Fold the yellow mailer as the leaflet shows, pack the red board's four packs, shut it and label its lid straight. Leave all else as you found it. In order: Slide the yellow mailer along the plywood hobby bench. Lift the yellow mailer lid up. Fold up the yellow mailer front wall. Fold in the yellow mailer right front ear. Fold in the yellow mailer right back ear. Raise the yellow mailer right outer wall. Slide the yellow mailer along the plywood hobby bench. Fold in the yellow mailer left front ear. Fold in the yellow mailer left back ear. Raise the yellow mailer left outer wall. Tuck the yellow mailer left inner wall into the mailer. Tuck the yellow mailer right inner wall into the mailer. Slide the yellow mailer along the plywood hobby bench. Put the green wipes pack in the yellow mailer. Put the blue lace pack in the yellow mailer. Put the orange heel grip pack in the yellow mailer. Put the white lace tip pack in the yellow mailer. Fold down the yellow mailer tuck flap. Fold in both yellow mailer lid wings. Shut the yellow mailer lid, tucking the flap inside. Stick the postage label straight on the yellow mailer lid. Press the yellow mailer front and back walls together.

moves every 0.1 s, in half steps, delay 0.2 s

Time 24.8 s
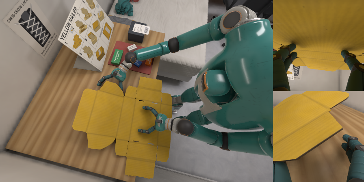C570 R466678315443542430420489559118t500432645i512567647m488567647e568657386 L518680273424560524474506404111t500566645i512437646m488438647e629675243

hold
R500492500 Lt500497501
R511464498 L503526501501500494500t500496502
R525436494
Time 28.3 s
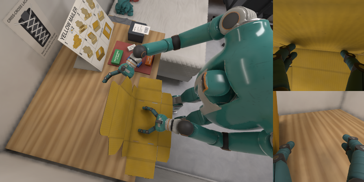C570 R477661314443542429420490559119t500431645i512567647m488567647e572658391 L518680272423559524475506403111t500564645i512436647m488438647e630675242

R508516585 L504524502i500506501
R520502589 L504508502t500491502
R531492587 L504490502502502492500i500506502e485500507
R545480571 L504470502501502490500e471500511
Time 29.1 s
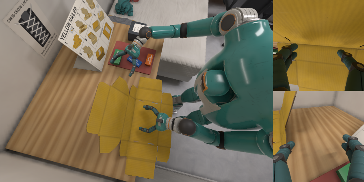C570 R487659346443542430420490559119t500431645i512567647m488567647e587653412 L519673273428566524474507404102t500558647i512441647m488438647e624675244

R577458502 L508464497494500480500t500502499i500499499
R547476499 L506480499497500488500
R513494499 L502496499
L499504498499500498500
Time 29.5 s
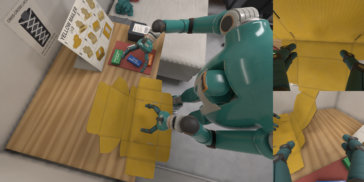C570 R504649346443542430420490559119t500431645i512567647m488567647e598650420 L521664272438576522474507404109t500564646i512438647m488438647e609673245

L497502499
R500502500
hold
hold
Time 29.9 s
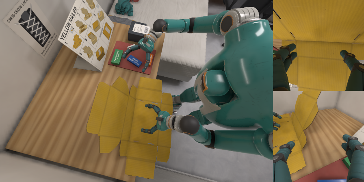C570 R504649346443542430420490559119t500431645i512567647m488567647e599650420 L521664272439577521474506404109t500564645i512437646m488438647e607673246

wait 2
B497501498
R501502502 B486504493
B472509486
B460514479
B451517475
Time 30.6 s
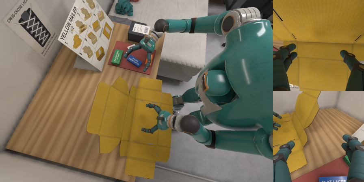C570 R507650348442543430421491560119t500431645i512567647m488567647e603650420 L523665273440577522473506404109t500564645i512437646m488438647e609673245

B446518472
B446519472
B450517474
B458514479
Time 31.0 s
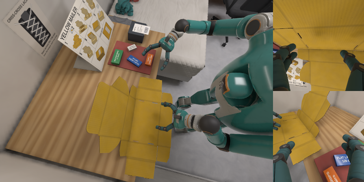C570 R535649351437542435426490566119t500431645i512567647m488567647e632650417 L544664276442577527466506406109t500564645i512437646m488438647e626673242

B470510485
B485505491
hold
hold
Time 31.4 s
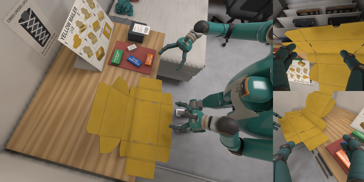C570 R556649352433542439430490570119t500431645i512567647m488567647e659650411 L561664276443576530460506409109t500564645i512437646m488438647e641673237

R496504500
hold
hold
hold
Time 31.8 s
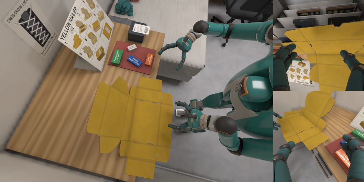C570 R554649353433542439430490570119t500431645i512567647m488567647e661650411 L559665277443577530460506409109t500564645i512437646m488438647e641673237

hold
R501504483513492506500t500503501i500498500m500498500 L486502497500498496500
R505508466525486513500t500506502i500496501m500496501 L473502491496496490500
R506512461528482515500t500503500i500498500m500498500 L468502490495496489500
